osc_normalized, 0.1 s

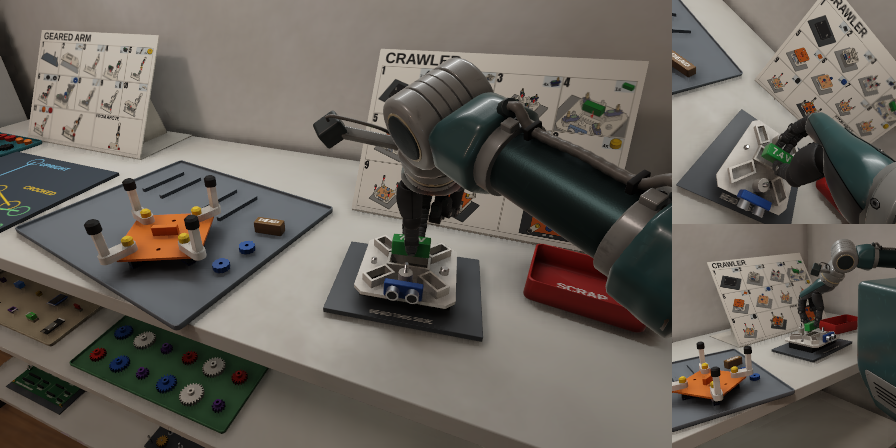R 557 -2 83, 0 0 -100, 89 46 0, 15, tips 15 32 124, 24 62 125, 6 62 125, -9 36 61, -21 39 54. Camera 171 -230 377, 62 59 -53, 68 -73 -1

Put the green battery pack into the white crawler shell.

[-0.001, -0.002, -0.010, 0.001, 0.001, 0.014, 1.00, 0.000, 0.000, 0.000, 0.000, 0.000, 0.000, 0.000, 0.000, 0.000, 0.000, 0.000, 0.000, 0.000, 0.000, 0.000]
